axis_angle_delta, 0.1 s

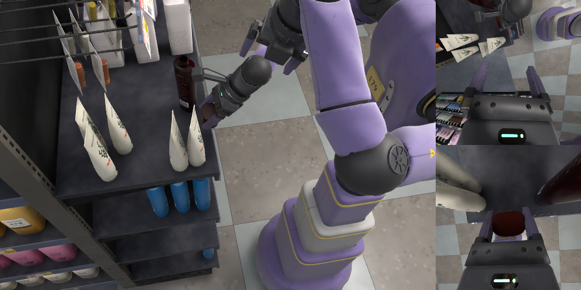R 409 -129 1123, 64 0 -77, 0 -100 0, 49. L 316 -18 1413, 19 -28 -94, -88 39 -29, 68. Camera 467 403 1863, -8 -51 -85, -99 17 0

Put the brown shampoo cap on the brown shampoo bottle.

right position: -0.6 0.1 2.7; rotation: -0.49 -0.80 -0.35 0.1; gripper: 2.6
left position: 0.0 0.0 0.0
